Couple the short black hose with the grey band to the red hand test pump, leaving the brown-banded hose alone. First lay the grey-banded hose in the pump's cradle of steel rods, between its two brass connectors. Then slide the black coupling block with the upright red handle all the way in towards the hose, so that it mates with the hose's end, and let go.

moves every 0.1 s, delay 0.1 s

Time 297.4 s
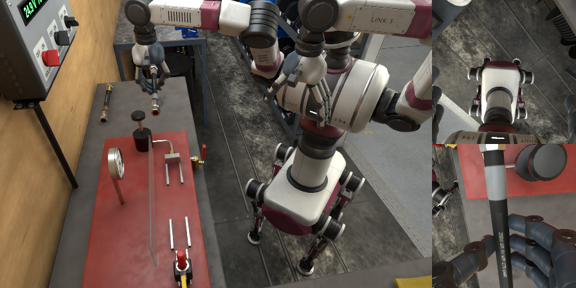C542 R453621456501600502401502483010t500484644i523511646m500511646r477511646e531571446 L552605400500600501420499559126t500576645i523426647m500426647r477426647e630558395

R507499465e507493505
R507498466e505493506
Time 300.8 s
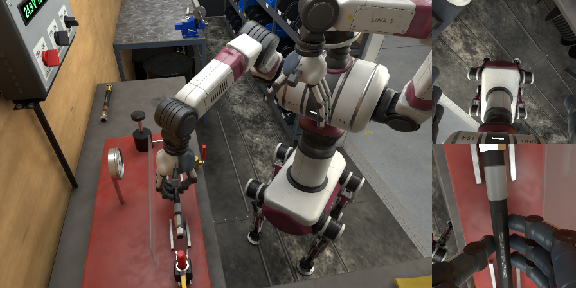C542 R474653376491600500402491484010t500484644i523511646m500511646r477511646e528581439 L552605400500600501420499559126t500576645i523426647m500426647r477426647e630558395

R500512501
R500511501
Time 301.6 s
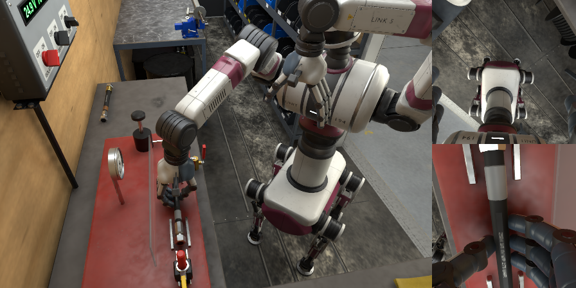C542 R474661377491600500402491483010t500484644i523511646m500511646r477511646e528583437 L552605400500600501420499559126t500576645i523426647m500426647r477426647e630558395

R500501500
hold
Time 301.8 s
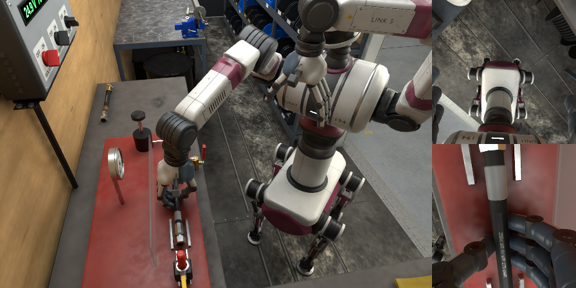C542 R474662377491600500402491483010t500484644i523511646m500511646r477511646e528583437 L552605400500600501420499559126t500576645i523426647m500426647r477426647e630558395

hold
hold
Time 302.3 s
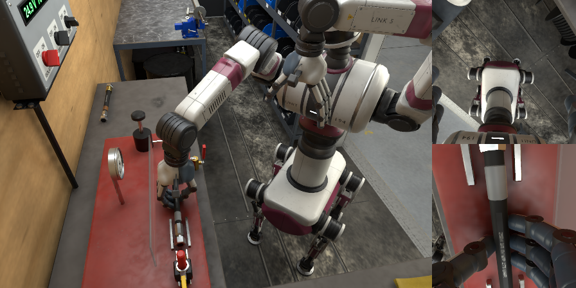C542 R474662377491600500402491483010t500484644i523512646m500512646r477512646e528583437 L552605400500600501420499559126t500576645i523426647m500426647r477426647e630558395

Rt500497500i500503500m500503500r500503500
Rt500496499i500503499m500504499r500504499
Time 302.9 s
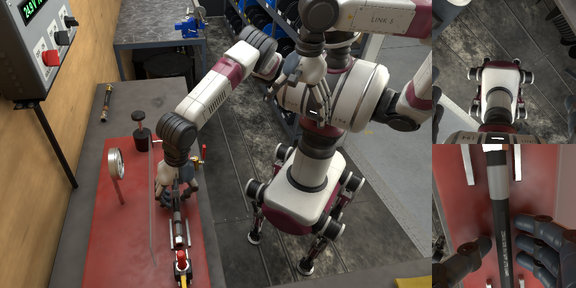C542 R474662377491600500402491484025t500477644i523520646m500520646r477520646e527583437 L552605400500600501420499559126t500576645i523426647m500426647r477426647e630558395

Rt500494501
hold
hold
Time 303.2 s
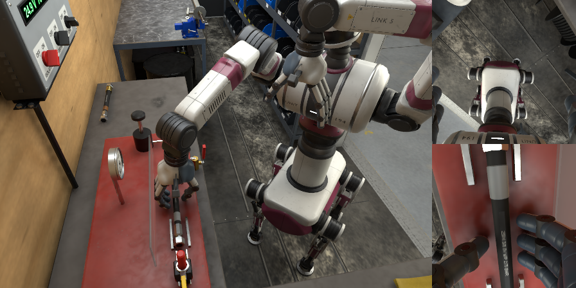C542 R474662377491600500402491483030t500474645i523522647m500521646r477521646e527583437 L552605400500600501420499559126t500576645i523426647m500426647r477426647e630558395

R500498500
R501494500
R501489500t500500501
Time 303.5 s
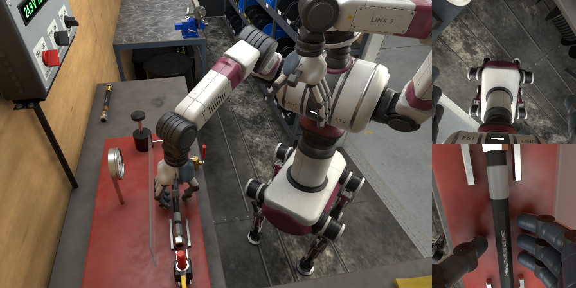C542 R474662377491600500402491483030t500474645i523522647m500521646r477521646e527583437 L552605400500600501420499559126t500576645i523426647m500426647r477426647e630558395

R501484501t500504500
R501480501t500505500
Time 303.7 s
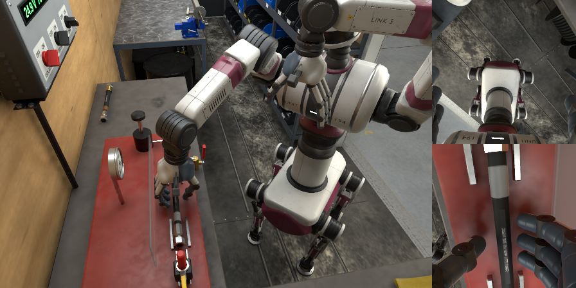C542 R474661377491600500402491484032t500471645i523522647m500521646r477521646e528582438 L552605400500600501420499559126t500576645i523426647m500426647r477426647e630558395

R501477500499500500500
R502477497498500500500
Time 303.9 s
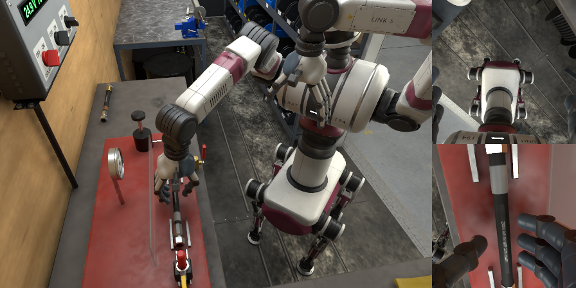C542 R474657377491600500402491483031t500473645i523522647m500521646r477521646e528581439 L552605400500600501420499559126t500576645i523426647m500426647r477426647e630558395

R504477492496501499500t500500499i500501500m500502500r500502500
R506480488493502499500t500499500
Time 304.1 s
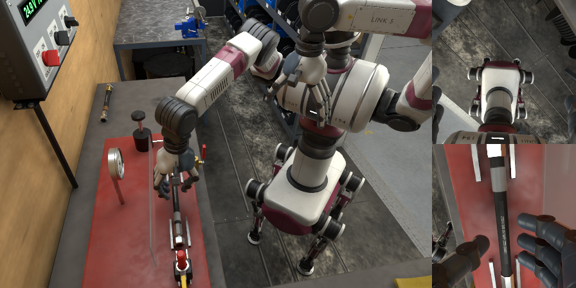C542 R474651377491600499402491484028t500476645i523522647m500521646r477521646e529579440 L552605400500600501420499559126t500576645i523426647m500426647r477426647e630558395

R508484486492502499500t500498500i500502500m500503500r500503500
R508486484490502498500i500502500
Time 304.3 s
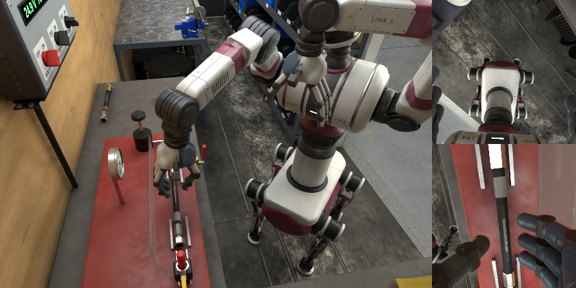C542 R476646374492599494402491485029t500476645i523523647m500523646r477523646e529578441 L552605400500600501420499559126t500576645i523426647m500426647r477426647e630558395

R507487481488503498500t500497500i500503500m500503500r500503500
R505487481487503498500
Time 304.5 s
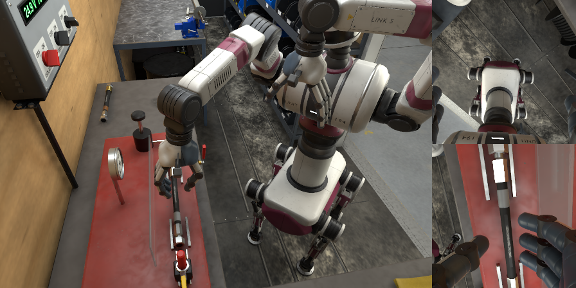C542 R477643370493599487401491487032t500475645i523524647m500524647r477524646e530577442 L552605400500600501420499559126t500576645i523426647m500426647r477426647e630558395

R506488480487503498500t500497500i500503500m500503500r500503500
R506490480486503498500
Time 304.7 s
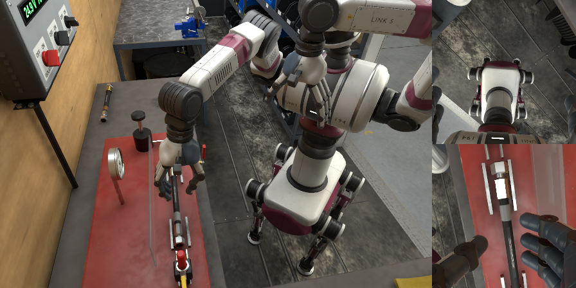C542 R479641366493597479401491491035t500473645i523525647m500525647r477525646e530575443 L552605400500600501420499559126t500576645i523426647m500426647r477426647e630558395

R505492480485504498500t500497500i500503500m500502500r500503500
R505492479485504497500r500502500
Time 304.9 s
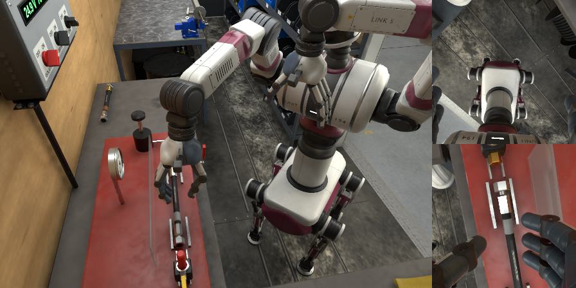C542 R480639362494595469401492494037t500472645i523527647m500527647r477527647e530574444 L552605400500600501420499559126t500576645i523426647m500426647r477426647e630558395

R504494478485503497500t500498500m500502500
R505496478485503498500
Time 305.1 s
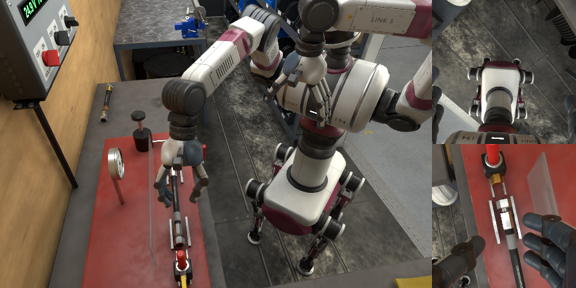C542 R481637359494592462400493497039t500471645i523528647m500528647r477528647e530572446 L552605400500600501420499559126t500576645i523426647m500426647r477426647e630558395

R505498477485503498500
R504500477486504498500
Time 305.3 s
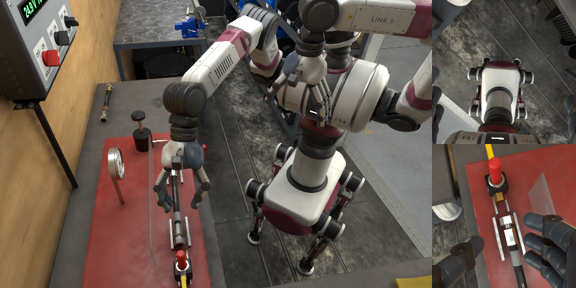C542 R482636352495587450400495500041t500470645i523529647m500529647r477529647e529572447 L552605400500600501420499559126t500576645i523426647m500426647r477426647e630558395

R502504477487503498500
R501507478489503498500
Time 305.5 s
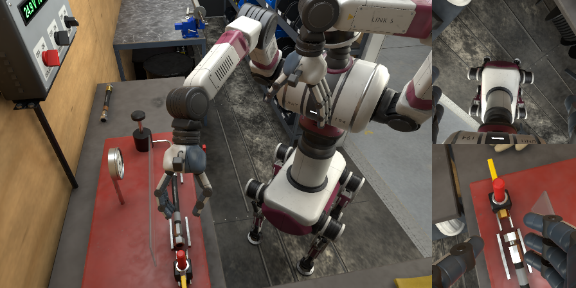C542 R483636347495581442400496503042t500470645i523529647m500529647r477529647e528572447 L552605400500600501420499559126t500576645i523426647m500426647r477426647e630557395

R500509478490502499500
R500509477491502499500
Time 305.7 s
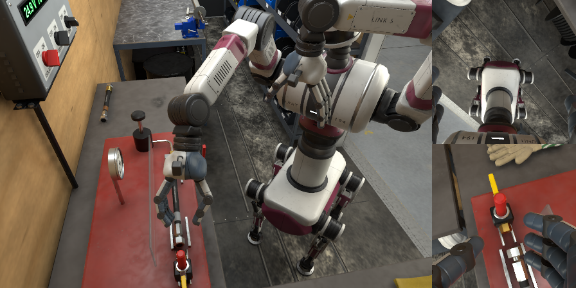C542 R483637344495577437400498505042t500470645i523529647m500529647r477529647e526573446 L552605400500600501420499559126t500576645i523426647m500426647r477426647e630558395

R500510478492502499500
R499510480495501499500
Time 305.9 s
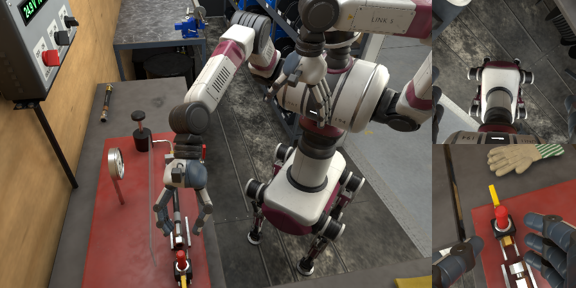C542 R483639338495572431400499507042t500470645i523529647m500529647r477529647e524576445 L552605400500600501420499559126t500576645i523426647m500426647r477426647e630557395

R499511483497500500500
R499511486498500500500
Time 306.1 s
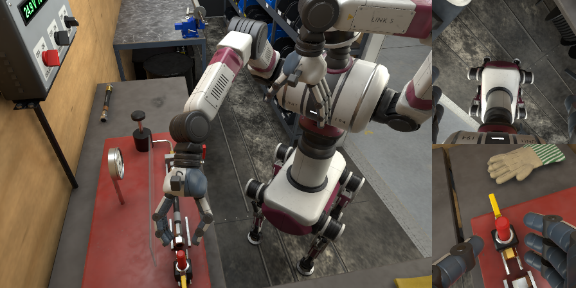C542 R483641333494569428400500508042t500470645i523529647m500529647r477529647e522579443 L552605400500600501420499559126t500576645i523426647m500426647r477426647e630558395

R500510489
R499508491
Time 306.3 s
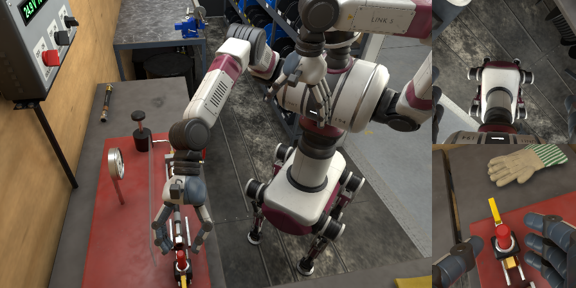C542 R482643330494568427400500508042t500470645i523529647m500529647r477529647e521582441 L552605400500600501420499559126t500576645i523426647m500426647r477426647e630558395

R499507493
R499506495
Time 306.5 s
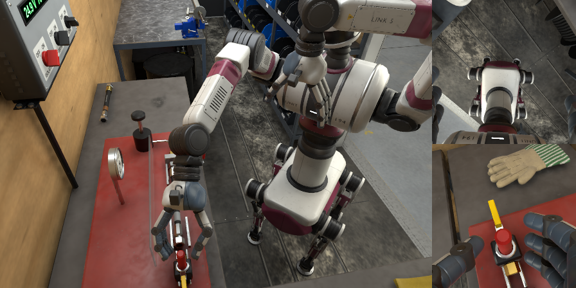C542 R482645328494568427400501508042t500470645i523529647m500529647r477529647e521585439 L552605400500600501420499559126t500576645i523426647m500426647r477426647e630557395

R499505497
hold
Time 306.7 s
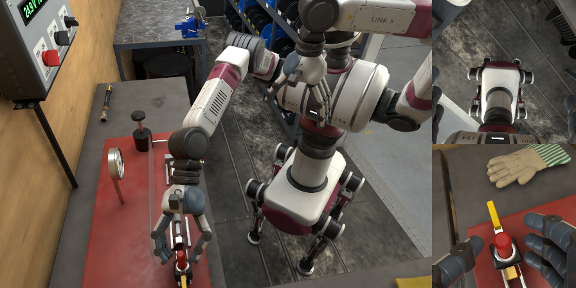C542 R482646327494568427400501508042t500470645i523529647m500529647r477529647e521586438 L552605400500600501420499559126t500576645i523426647m500426647r477426647e630557395

R500500499
hold
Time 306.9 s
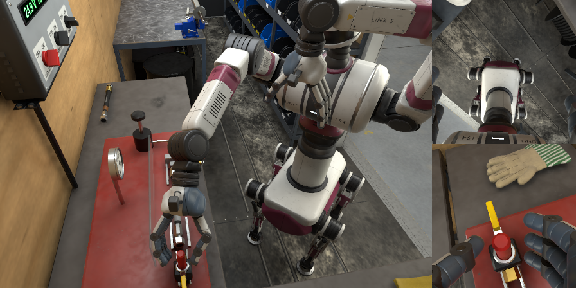C542 R482647327494568427400500508042t500470645i523529647m500529647r477529647e520587438 L552605400500600501420499559126t500576645i523426647m500426647r477426647e630558395

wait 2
Rt500505500i500494500m500495500r500495500
hold
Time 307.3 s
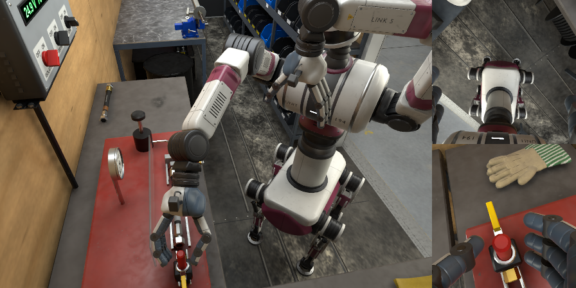C542 R482647327494568427400500508042t500470645i523529647m500529647r477529647e520587438 L552605400500600501420499559126t500576645i523426647m500426647r477426647e630558395

Rt500506500i500494500m500495500r500495500
Rt500506500i500494500m500495500r500495500
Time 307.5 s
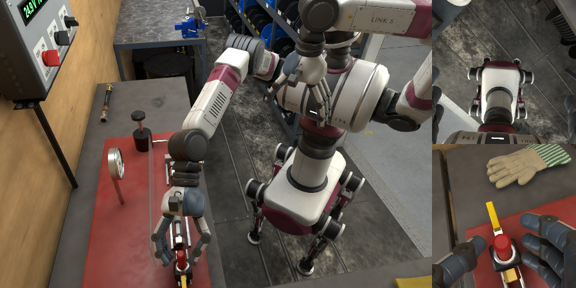C542 R482647327494568427400500508035t500473645i523524647m500525647r477525647e520587438 L552605400500600501420499559126t500576645i523426647m500426647r477426647e630558395

Rt500505500i500494500m500495500r500495500
Rt500505500i500494500m500495500r500495500
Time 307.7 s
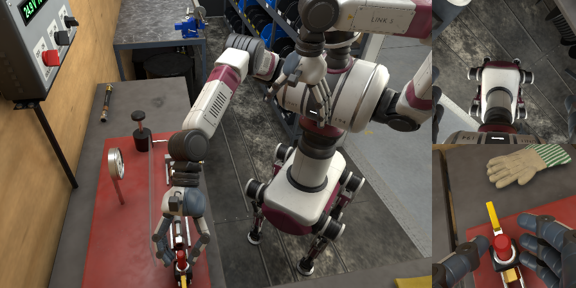C542 R482647327494568427400500508029t500476645i523521647m500523647r477522647e520587438 L552605400500600501420499559126t500576645i523426647m500426647r477426647e630558395

Rt500505500i500494500m500495500r500495500
Rt500505500i500494500m500495500r500495500
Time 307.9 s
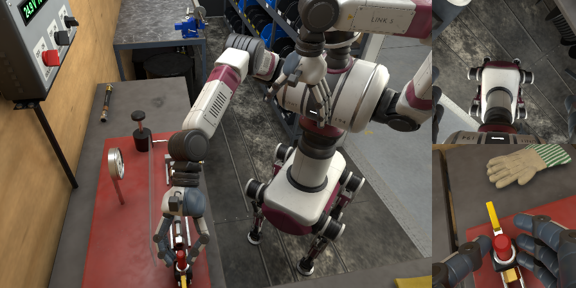C542 R482647327494568427400500508024t500479645i523518647m500520647r477520647e520587438 L552605400500600501420499559126t500576645i523426647m500426647r477426647e630558395

Rt500505500i500494500m500495500r500495500
Rt500505500i500494500m500495500r500495500
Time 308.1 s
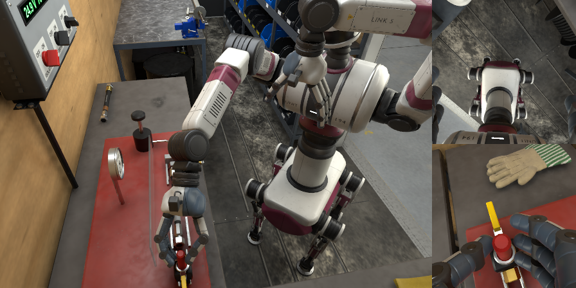C542 R482647327494568427400500508018t500481645i523514647m500517647r477517647e520587438 L552605400500600501420499559126t500576645i523426647m500426647r477426647e630558395

Rt500500499i500494500m500495500r500495500
Ri500494500m500495500r500495500
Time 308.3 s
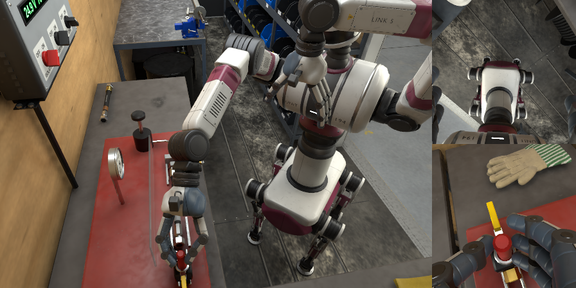C542 R482647327494568427400500508014t500483645i523511647m500515647r477514647e520587438 L552605400500600501420499559126t500576645i523426647m500426647r477426647e630558395

Rt500499500i500494500m500499500r500495500
Rr500495500
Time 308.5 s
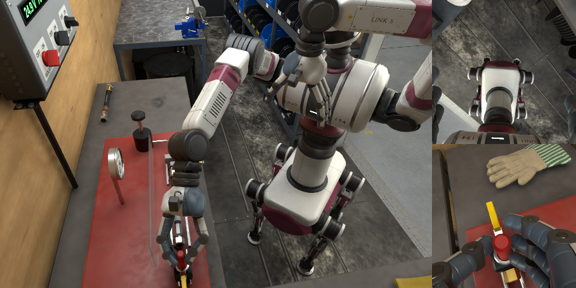C542 R482647327494568427400500508014t500481645i523508647m500513647r477511647e520587438 L552605400500600501420499559126t500576645i523426647m500426647r477426647e630558395

Ri500497499r500497500
Rt500507497i500497498m500495498r500497498
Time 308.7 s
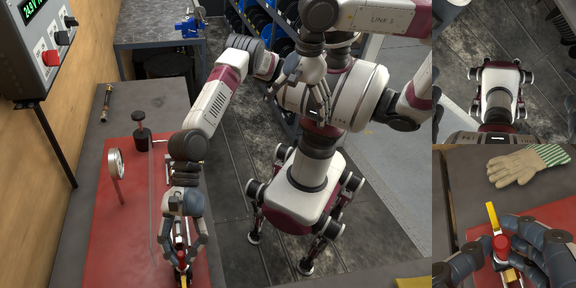C542 R482647327494568427400500508015t500481645i523505647m500514647r477510647e520587438 L552605400500600501420499559126t500576645i523426647m500426647r477426647e630558395

Rt500513495i500494497m500492497r500494497
Rt500518492i500493496m500489496r500492496
Rt500511496i500497499m500493498r500495498
